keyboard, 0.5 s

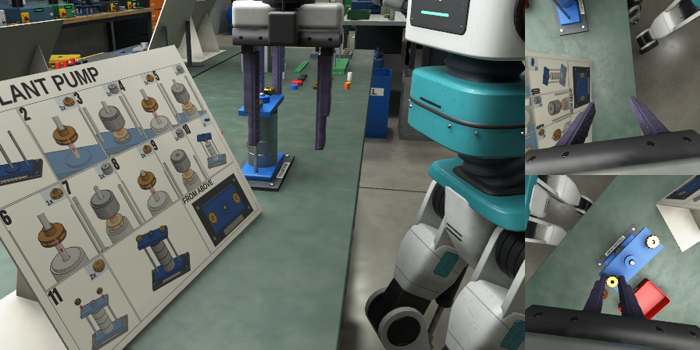R 11 206 1025, 0 100 -1, -92 0 -40, 26. L 31 194 651, 0 100 0, 98 0 -22, 76. Base. Camera 363, 0 36 93, 100 0 0

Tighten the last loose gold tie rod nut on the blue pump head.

R> a1 w1 e60 l1 x26
